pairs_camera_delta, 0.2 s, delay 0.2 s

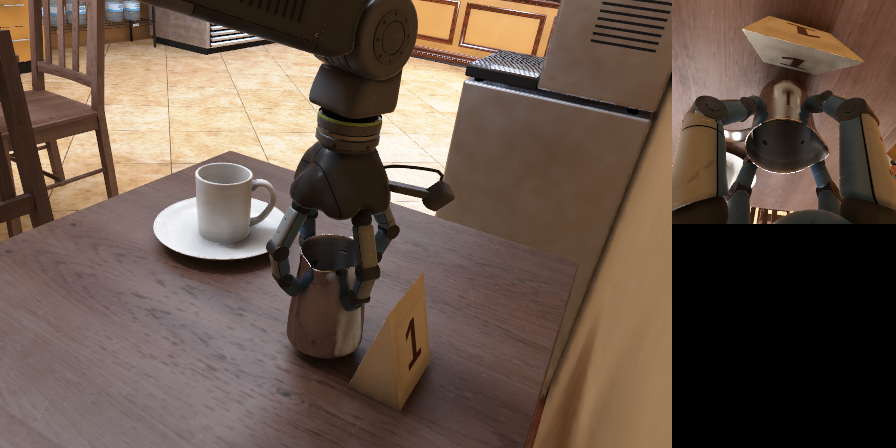R -6 55 578, -11 88 47, -87 14 -47, 69, tips 0 -43 146, 42 0 146, 0 42 146, -42 0 146. Camera 411, 11 -88 -46

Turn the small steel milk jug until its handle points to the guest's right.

position x=-11 y=-6 z=+4 rotation rx=+5.7 ry=-48.0 rz=-25.3 grip=-15 thumb thumb_x=+0 thumb_y=+21 thumb_z=-7 index index_x=-32 index_y=+0 index_z=-12 middle middle_x=+0 middle_y=-32 middle_z=-12 ring ring_x=+32 ring_y=+0 ring_z=-12
